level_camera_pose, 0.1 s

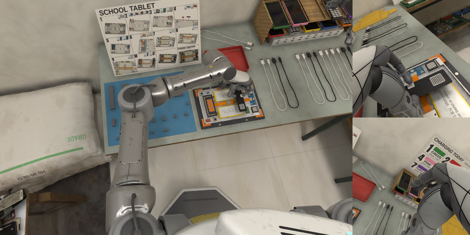R 430 491 460, 0 100 0, -6 0 100, 104, tips 9 -10 133, 25 112 135, 7 113 135, -11 113 131. L 263 912 452, 9 96 -26, -98 5 -17, 14, tips 16 -29 122, 18 -70 124, 7 -49 68, -11 -46 60. Base. Camera 956, -1 93 36, 100 1 0
R608623365500600500494500600104t500500500i500500500m500500500r500500500 L566728363509596474402505483014t500500500i500500500m500500500r500500500 B500500500

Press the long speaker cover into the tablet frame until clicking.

L576729363510596475402506483000t499493498i501507497
